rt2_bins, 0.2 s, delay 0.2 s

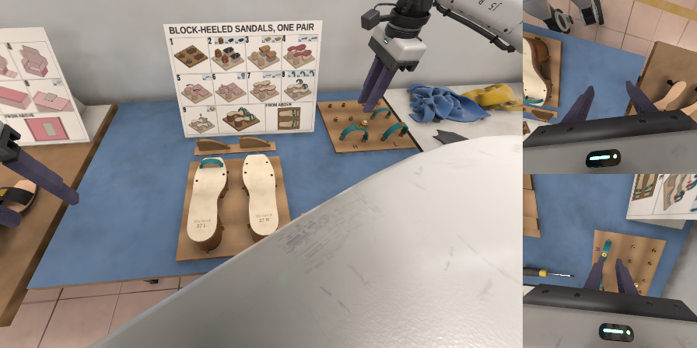R 387 -528 133, -1 1 -100, 89 -45 -1, 28. L 456 202 158, 0 0 -100, 7 100 0, 76. Head -31 55. Camera 132 -38 471, 49 -30 -82, -52 -85 0

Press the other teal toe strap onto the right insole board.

0 130 95 122 128 128 128 198 128 128 128 128 128 128 103 128 128
